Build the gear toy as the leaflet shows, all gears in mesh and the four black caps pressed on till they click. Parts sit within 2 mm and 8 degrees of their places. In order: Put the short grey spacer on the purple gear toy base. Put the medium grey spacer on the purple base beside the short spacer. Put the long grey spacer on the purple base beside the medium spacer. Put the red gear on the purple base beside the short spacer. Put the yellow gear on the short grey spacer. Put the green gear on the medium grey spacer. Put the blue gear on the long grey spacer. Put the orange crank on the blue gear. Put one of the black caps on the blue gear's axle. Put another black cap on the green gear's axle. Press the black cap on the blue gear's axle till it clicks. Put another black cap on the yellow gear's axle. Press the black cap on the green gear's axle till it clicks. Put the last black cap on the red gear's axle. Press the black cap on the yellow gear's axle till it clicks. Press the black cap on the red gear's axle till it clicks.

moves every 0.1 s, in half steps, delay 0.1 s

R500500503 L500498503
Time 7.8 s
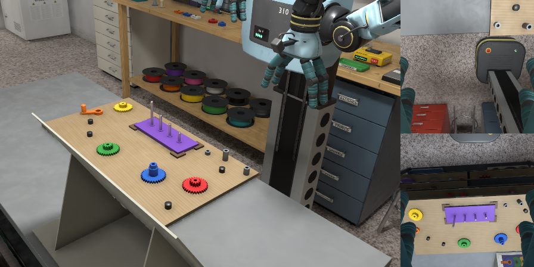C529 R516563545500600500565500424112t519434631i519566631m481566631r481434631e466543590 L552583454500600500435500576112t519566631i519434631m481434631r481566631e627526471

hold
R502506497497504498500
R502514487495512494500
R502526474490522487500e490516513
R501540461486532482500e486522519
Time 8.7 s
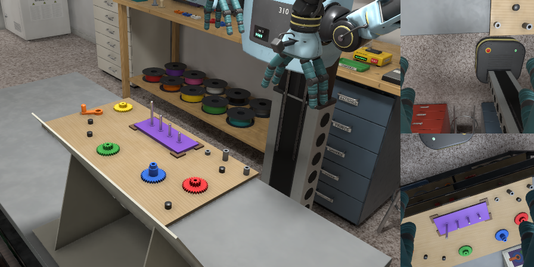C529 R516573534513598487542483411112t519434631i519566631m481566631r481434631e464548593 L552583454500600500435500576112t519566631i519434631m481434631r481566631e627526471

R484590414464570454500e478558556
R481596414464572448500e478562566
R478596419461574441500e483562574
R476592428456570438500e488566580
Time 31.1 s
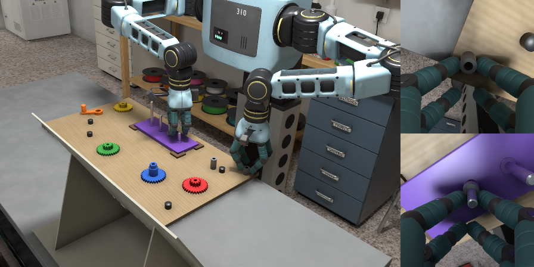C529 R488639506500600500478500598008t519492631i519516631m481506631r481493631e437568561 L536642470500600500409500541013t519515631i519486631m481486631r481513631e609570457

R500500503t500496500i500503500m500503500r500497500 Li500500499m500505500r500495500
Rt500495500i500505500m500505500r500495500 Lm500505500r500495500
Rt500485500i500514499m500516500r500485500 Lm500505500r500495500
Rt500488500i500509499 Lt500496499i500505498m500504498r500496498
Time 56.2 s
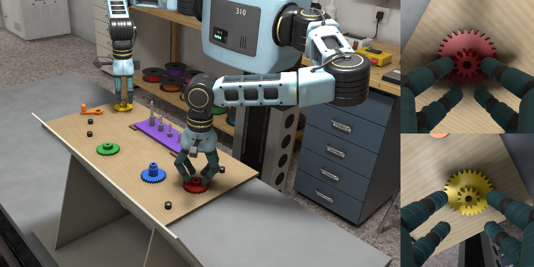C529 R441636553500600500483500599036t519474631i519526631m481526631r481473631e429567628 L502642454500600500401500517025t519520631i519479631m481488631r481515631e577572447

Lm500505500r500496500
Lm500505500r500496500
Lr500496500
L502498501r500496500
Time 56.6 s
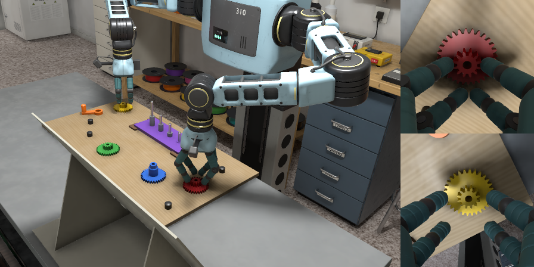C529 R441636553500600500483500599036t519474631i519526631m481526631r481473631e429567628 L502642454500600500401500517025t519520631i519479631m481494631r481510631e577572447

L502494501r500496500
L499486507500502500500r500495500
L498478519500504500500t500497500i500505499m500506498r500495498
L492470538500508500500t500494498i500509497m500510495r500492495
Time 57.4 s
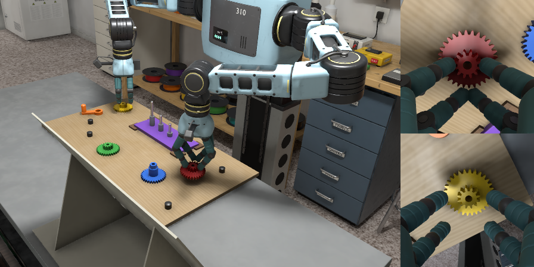C529 R441636553500600500483500599036t519474631i519526631m481526631r481473631e429567628 L500635463500600500403500522022t519519630i519481630m481496631r481507630e575571447

L478466624501510498500t500491497i500514495m500515492r500486493
L474466629501512498500t500490497i500516494m500517491r500484492e418490508
L471466629503512500500t500489496i500518493m500519490r500482491e412490513
L472472619502512501500t500488496m500519489e414488517
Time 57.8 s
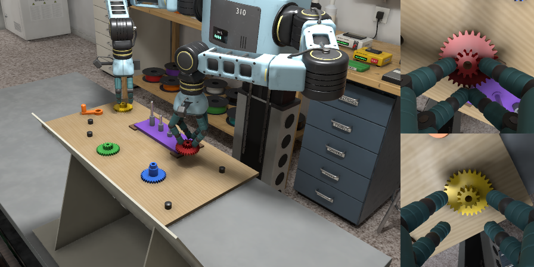C529 R441636553500600500483500599036t519474631i519526631m481526631r481473631e429567628 L496630483501600499404501528021t519519630i519482630m481496631r481507630e565570447

L475480609502510501500i500518493
L481494586500510500500
L486506561500510500500t500492498i500512496m500514493r500487494
L492512535502510501500t500491497i500514495m500516492r500485493
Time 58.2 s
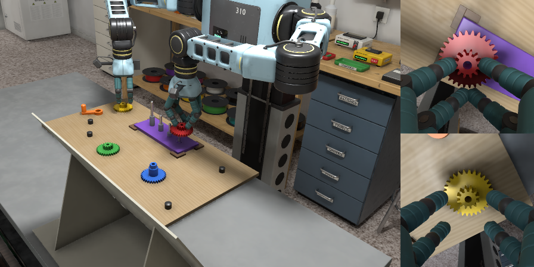C529 R441636554500600500483500599036t519474631i519526631m481526631r481473631e429567628 L492627499500600499406501533021t519518630i519482630m481496631r481507630e552569450

L498510519t500492498i500512496m500514493r500487494
hold
hold
hold
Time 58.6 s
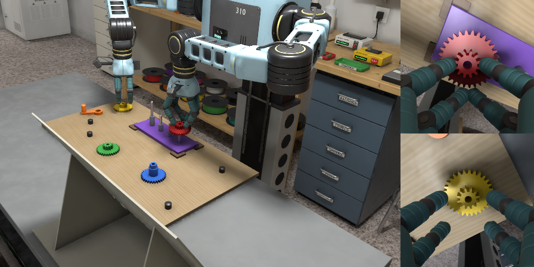C529 R441636554500600500483500599036t519474631i519526631m481526631r481473631e429567628 L491629502500600500407500537021t519519631i519482631m481496631r481507631e548570452

hold
R513510503 L500502500493500499500
R523522506 L500504500486500499500
R522528508 L500508500486500499500
R515528507 L501508498
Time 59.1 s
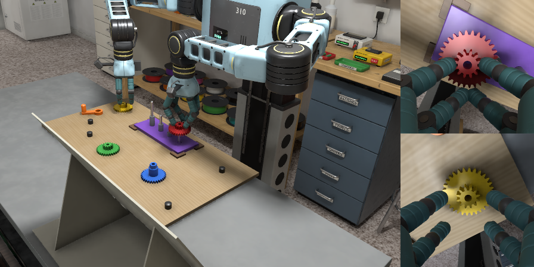C529 R442637554500600500483500599036t519474631i519526631m481526631r481473631e429567628 L490629502500600497407501537021t519519631i519482631m481496631r481507631e547570452

R507522504 L502510501494500501500
R506516502t500506500i500494500m500495500r500505500 L503510500
R503510500 L502510501
Rt500506500i500494500m500495500r500505500 L500510500
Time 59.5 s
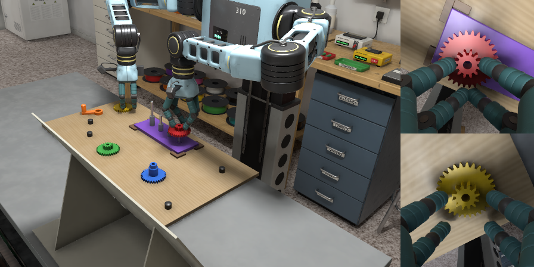C529 R444641555500600500483500599034t519475631i519525631m481526631r481474631e429569627 L490631502501600493407503537021t519519631i519482631m481496631r481507631e545570453

Rt500506500i500494500m500495500r500505500 L502514501
Rt500506500i500494500m500495500r500505500 L502520501t500494498i501510497m500511494r500490495
Rt500501500i500499500m500495500r500505500 L502526501t500495499i501508498m500509496r500492497
Rt500500499m500495500r500505500 L502530501i501508498
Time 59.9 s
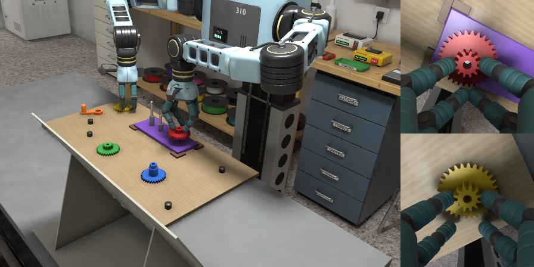C529 R444642554500600500483500599023t519481632i519520632m481519631r481481631e429569627 L490633502501600493407503537021t519518631i519481631m481496631r481507631e544571453

Rm500495500r500505500 L503526500i501508497
Rm500495500r500505500 L503520500t500496499i501507498m500507497r500493497
Rm500495500r500505500 Lt500499499i500502499m500502499r500498499
Rm500495500r500505500 L503504500t500501500i500499500m500499500r500501500
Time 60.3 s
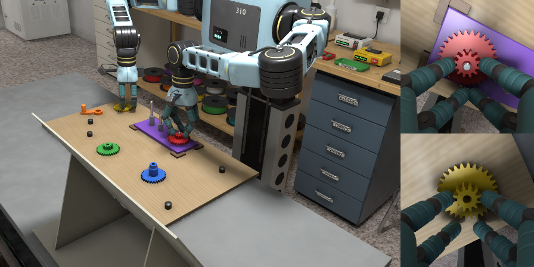C529 R444642555500600500483500599024t519480631i519520632m481513631r481486631e429569627 L490637502501600492407503537022t519519631i519481631m481496631r481508631e544573453

Rm500495500r500505500 Lt500503500i500497500m500497500r500503500
Rm500495500r500505500 Lt500505500i500495500m500495500r500505500
Rm500495500r500505500 L503498500t500512500i500489500m500479500r500517500
Rt500505498i500492497m500494497r500506497 Lt500507500i500493500
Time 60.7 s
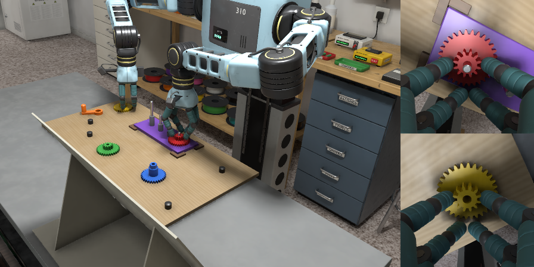C529 R444642555500600500483500599024t519480631i519520632m481508631r481492631e429569627 L490638502500600493407503537028t519522631i519478631m481493631r481511631e544573453

Rt500510496i500484494m500488493r500512493 Lt500501500i500499500
Rt500514495i500479491m500483489r500517489 Li500502500m500494499
Rm500484491r500516491
Rt500512496i500480492
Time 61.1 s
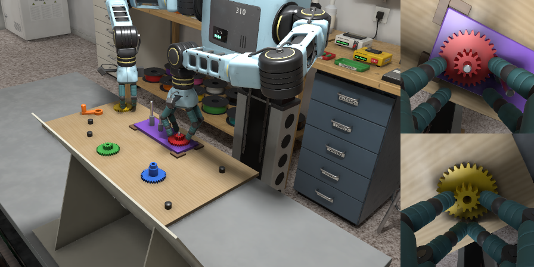C529 R444642555500600500483500599020t519482630i519519631m481505630r481495630e429569627 L490638502501600493407503537038t519527631i519473631m481474631r481526631e545573453

hold
L506500499
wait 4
R503496500 L501494498
R503490500 L501486498500502500500
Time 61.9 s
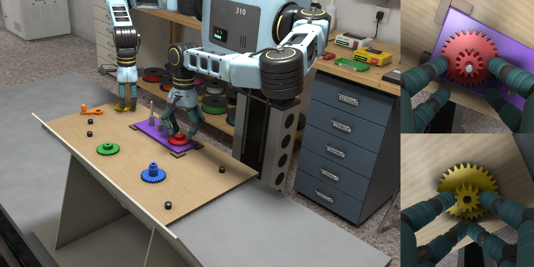C529 R444642555500600500483500599020t519482630i519518631m481505630r481495630e429569627 L491638502500600493407503537037t519527631i519473631m481474631r481526631e545573453

R504476498 L501474498501512498500
R505462497500498500500 L504466495501526498500
R510444490500496500500 L511460480503544497500
R517430483502494501500 L520456462503558497500
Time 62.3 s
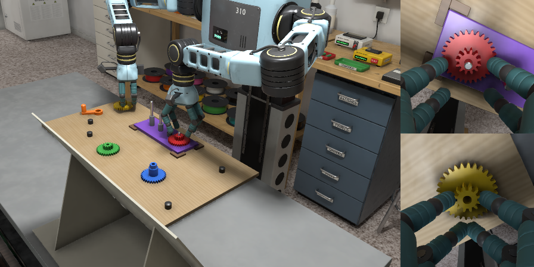C529 R444639554501600500483500599020t519482630i519518631m481505630r481495630e429568628 L490635502501600493409504542037t519527631i519473631m481474631r481526631e545571453

R531420469502494501500 L531452443504572495500
R545414452500494500500e481466441 L541452428504580495500
R559416435500494500500 L545452418504586495500
R569424422500494500500 L544456412504588495500
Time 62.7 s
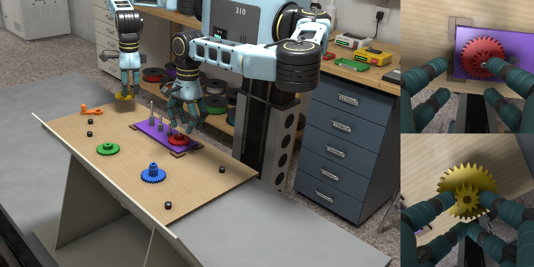C529 R447628550500600500480500598020t519482630i519518631m481505630r481495630e427565623 L494628494500600494429504571037t519527631i519473631m481474631r481526631e554567449

R578438414 L547460409504590495500
R584452411500496500500 L548466407505590497500
R591464409500494500500 L551472407504590498500
R592476407 L549482409504588498500e587494501
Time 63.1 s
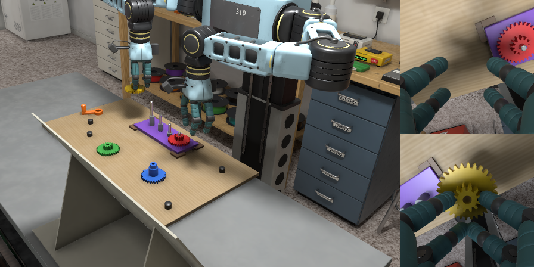C529 R458617537500600500477500597020t519482630i519518631m481505630r481495630e424559605 L501621480500600497471503596037t519527631i519473631m481474631r481526631e569565447

R592488404498494499500 L545498418501582498500e574496504
R589502405498494499500 L536512431501574498500
R586522405 L525524453501560498500
R582538410498494499500 L516526474501548498500
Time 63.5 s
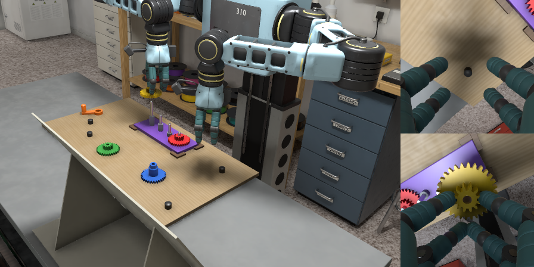C529 R472614522499600501474499597020t519482630i519518631m481505630r481495630e427557582 L508620466500600499516501599037t519527631i519473631m481474631r481526631e582564447

R568552427 L509520489500530500500
R553558445496494499500
R531556469
R516546484496494499500 L500500503500502500500
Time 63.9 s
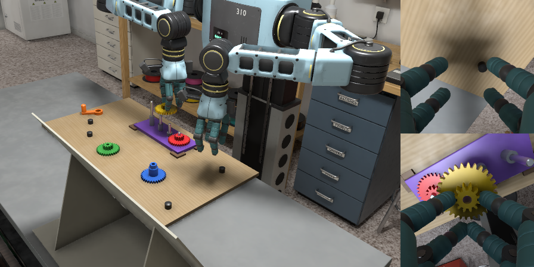C529 R484621509500600502472498596020t519482630i519518631m481505630r481495630e434560566 L510624462500600500536500593037t519527631i519473631m481474631r481526631e585566447

R507530495
hold
R502506501
hold
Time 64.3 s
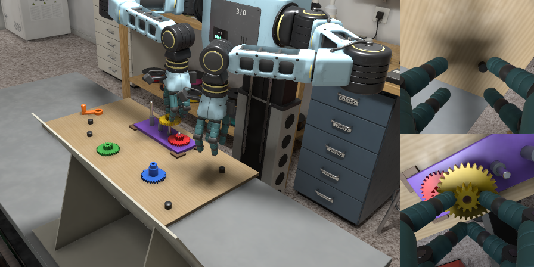C529 R486627506500600500469500595020t519482630i519518631m481505630r481495630e436563563 L510624462500600500537500593037t519527631i519473631m481474631r481526631e585566447

hold
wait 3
R499500504 L499498504
L498498506
hold
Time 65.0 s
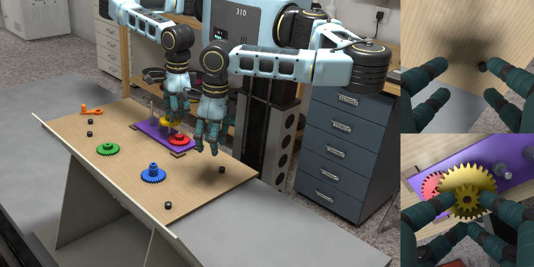C529 R486627506500600500469500595020t519482630i519518631m481505630r481495630e435563563 L510624462500600500537500593037t519527631i519473631m481474631r481526631e585566447

R497498503
hold
hold
hold
R499504504
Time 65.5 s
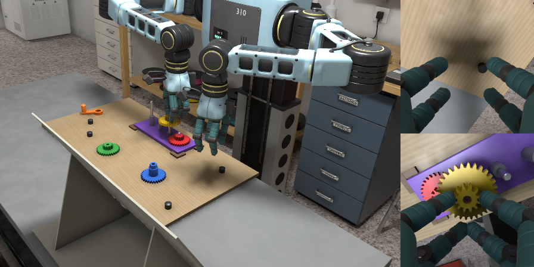C529 R486627506500600500469500595020t519482630i519518631m481505630r481495630e435563563 L510624463500600500537500593037t519527631i519473631m481474631r481526631e584566447

R499508504502502501500
R499510504
R499510502
R499510502
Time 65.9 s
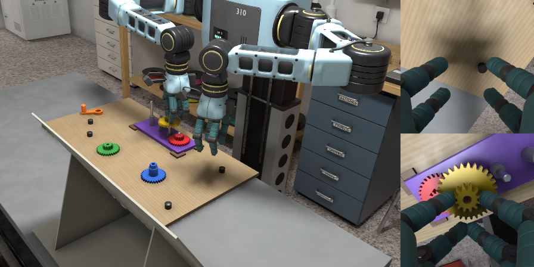C529 R485628507500600501470499595020t519482630i519518631m481505630r481495630e435563563 L510624463500600500537500593037t519527631i519473631m481474631r481526631e584566447

R499510502
R500516503
R499522504
R499530504
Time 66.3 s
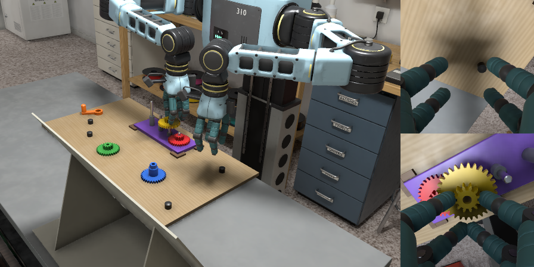C529 R485629507499600500470499595020t519482630i519518630m481505630r481495630e436564563 L510624463500600500537500593037t519527631i519473631m481474631r481526631e584566447

R497538503
R497544503 L497500500
R499548502e500520497
R499550502e501520498
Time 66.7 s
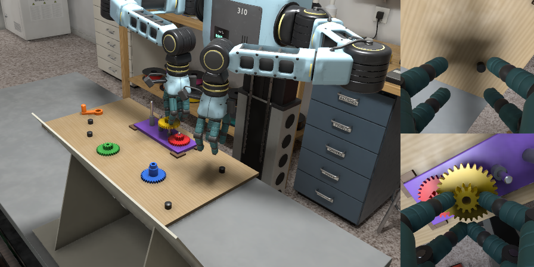C529 R485630507498600499470500595020t518482629i519517628m481505630r481495630e436564563 L510624463500600500537500593037t519527631i519473631m481474631r481526631e584566447

R497502497500500500500
L497502497
R497500497
hold
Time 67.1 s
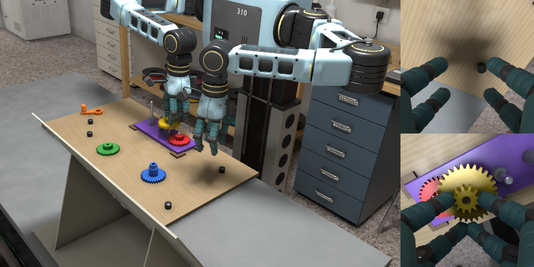C529 R485629506496600499470500595020t518481630i519517629m481505630r481495630e436563562 L510624463500600500537500593037t519527631i519473631m481474631r481526631e584566447

hold
R501502506
R501500506 L500498503
hold
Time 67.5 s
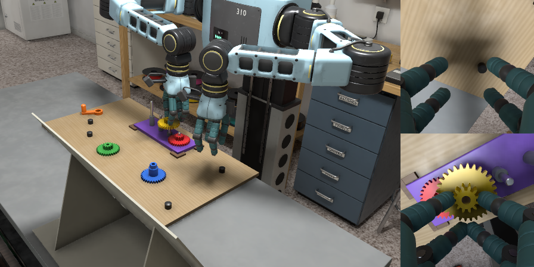C529 R485629506497600499470500595020t518481630i519517630m481505630r481495630e436563562 L510624463500600500537500593037t519527631i519473631m481474631r481526631e584566447

R500498503
R500494503
R502494504
R504494511498500499500
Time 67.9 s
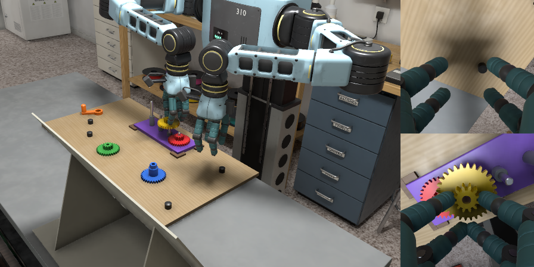C529 R485629506497600499470500595020t519481630i519518630m481505630r481495630e436562562 L510624463500600500537500593037t519527631i519473631m481474631r481526631e584566447

R505498512
hold
hold
hold
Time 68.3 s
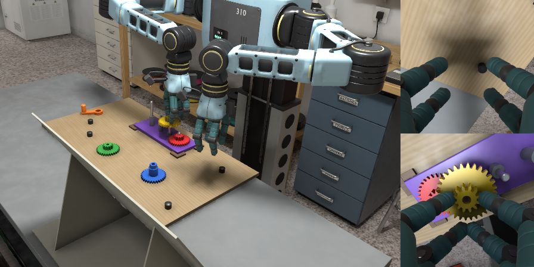C529 R486628507498600499470500595020t519481630i519518630m481505630r481495630e435562563 L510624463500600500537500593037t519527631i519473631m481474631r481526631e584566447

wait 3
R500502503501500498500
R500504503i500480492
R500508503
R499508502
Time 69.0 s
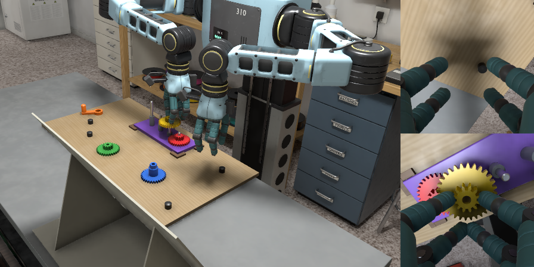C529 R486629507498600500470500595020t519481630i519518630m481505630r481495630e435563563 L510624463500600500537500593037t519527631i519473631m481474631r481526631e584566447

R499512502
R499516502
R500520503
R500524503
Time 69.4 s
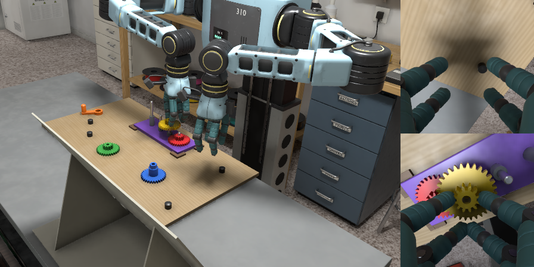C529 R486631507499600500470500595020t519481630i519518630m481505630r481495630e435563563 L510624463500600500537500593037t519527631i519473631m481474631r481526631e584566447

R499522504
R499520504
R499516504
R500512503t500509498i500484494m500488494r500512494
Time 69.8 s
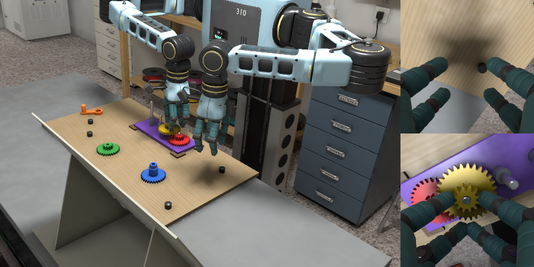C529 R485635507499600500470500595020t519481630i519518630m481505630r481495630e436565563 L510624463500600500537500593037t519527631i519473631m481474631r481526631e584566447

Rt500503499i500495498m500496498r500504498
R499502504t500499500i500501500m500501500r500499500
Rt500497500i500503500m500503500r500497500
Rt500496500i500505500m500505500r500495500
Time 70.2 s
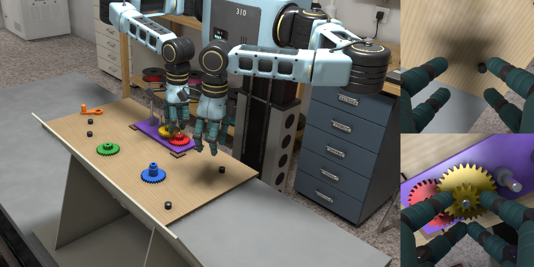C529 R485636507499600500470500595023t519479631i519519630m481507630r481493630e436566563 L510624463500600500537500593037t519527631i519473631m481474631r481526631e584566447

Rt500490500i500511501m500518501r500483501
Rt500492500i500508501m500517501r500483501
Rt500499500i500503500m500513500
Rr500493500
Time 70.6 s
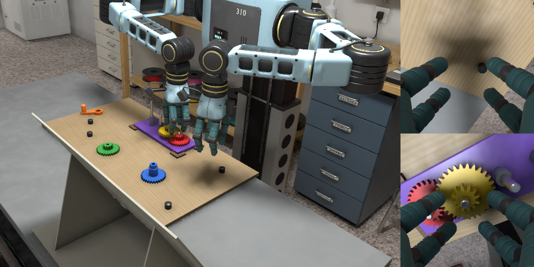C529 R485636507499600500470500595041t519471631i519528631m481522631r481478631e435566563 L510624463500600500537500593037t519527631i519473631m481474631r481526631e584566447

R500498503i500499500m500503500
R500492503
R502482501
R500464500
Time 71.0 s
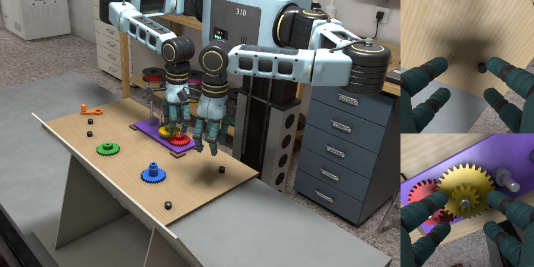C529 R485635507499600500470500595037t519474631i519527631m481526631r481474631e435566563 L510624463500600500537500593037t519527631i519473631m481474631r481526631e584566447

R497450497
R481438492
R461436484
R432452473
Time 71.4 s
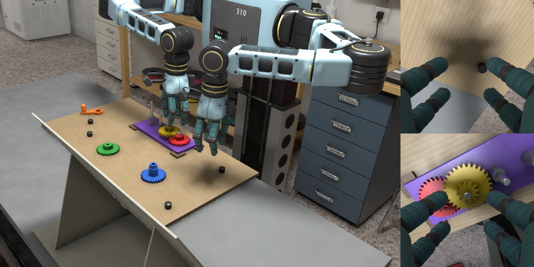C529 R484628506499600499470500595037t519474631i519527631m481526631r481473631e435563563 L510624463500600500537500593037t519527631i519473631m481474631r481526631e584566447

R405474461
R384498452501500498500
R374516446
R370532445
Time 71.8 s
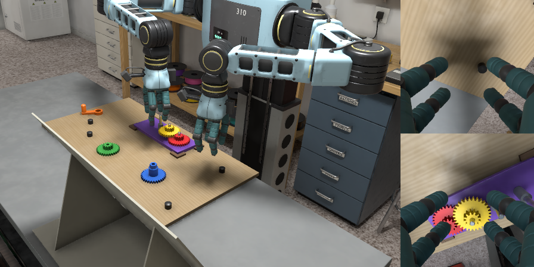C529 R469624500500600500470500595037t519474631i519527631m481526631r481473631e433561566 L510624463500600500537500593037t519527631i519473631m481474631r481526631e584566447

R371540446
R386546453497500500500
R402548461
R429546473
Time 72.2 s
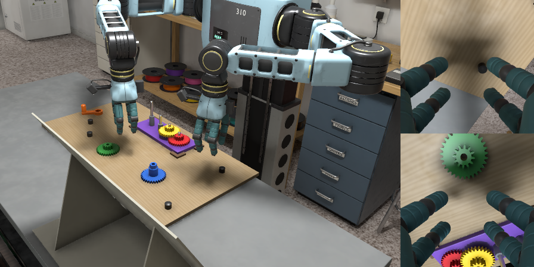C529 R450630491501600501470499595037t519474631i519527631m481526631r481473631e434565565 L510624463500600500537500593037t519527631i519473631m481474631r481526631e584566447

R450538482499500502500
R472524493
R487512497
hold
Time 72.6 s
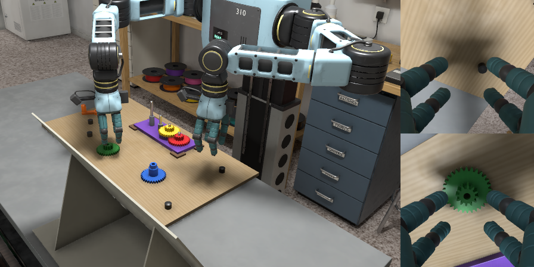C529 R442635488501600501470500595037t519474631i519527631m481526631r481473631e435569563 L510624463500600500537500593037t519527631i519473631m481474631r481526631e584566447

hold
hold
R506506505500490500500
R511514509500482500500
R515518513500474500500
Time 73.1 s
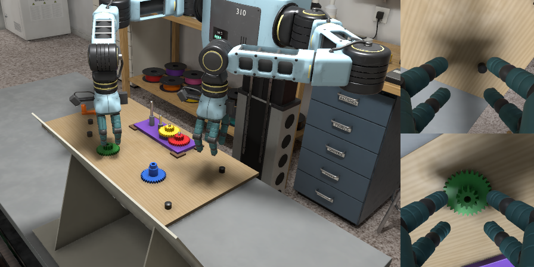C529 R442636488500600500469500595037t519474631i519527631m481526631r481473631e435569563 L510624463500600500537500593037t519527631i519473631m481474631r481526631e584566447

R515520513500474500500
R512520510500480500500
R506522508
R503518505
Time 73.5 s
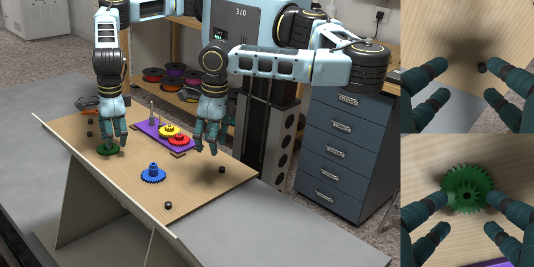C529 R444639489500600501457500590037t519474631i519527631m481526631r481473631e435570564 L510624463500600500537500593037t519527631i519473631m481474631r481526631e584566447

R502514504
hold
hold
hold
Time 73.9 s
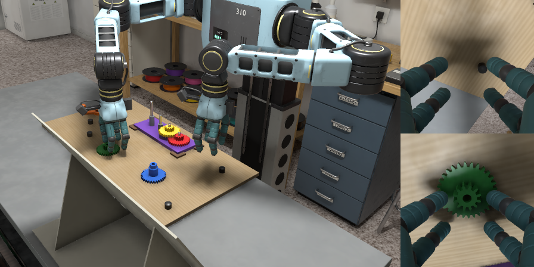C529 R444642489500600501455500589037t519474631i519527631m481526631r481473631e435572564 L510624463500600500537500593037t519527631i519473631m481474631r481526631e584566447

Rt500505500i500495500m500495500r500505500
hold
Rt500505500i500495500m500495500r500505500
Rt500505500i500495500m500495500r500505500
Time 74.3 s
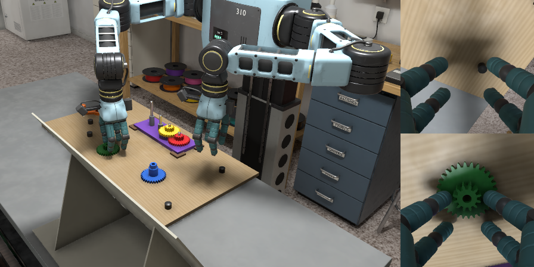C529 R444642489500600501455500589029t519478631i519523631m481522631r481477631e435572564 L510624463500600500537500593037t519527631i519473631m481474631r481526631e584566447

Rt500505500i500495500m500495500r500505500
Rt500505500i500495500m500495500r500505500
Rt500499500i500500499m500495500r500505500
R500500503m500495500r500505500
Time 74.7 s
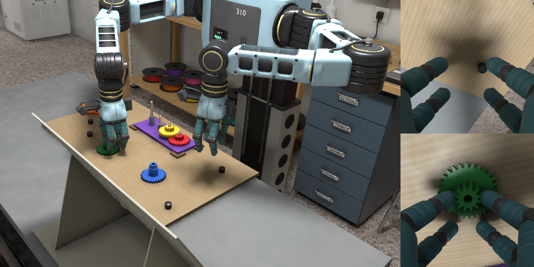C529 R444642489500600501455500589023t519481631i519521632m481517631r481483631e435572564 L510624463500600500537500593037t519527631i519473631m481474631r481526631e584566447

Ri500500499m500495500r500505500
Rm500495500r500505500
Rm500495500r500505500
Rm500495500r500505500
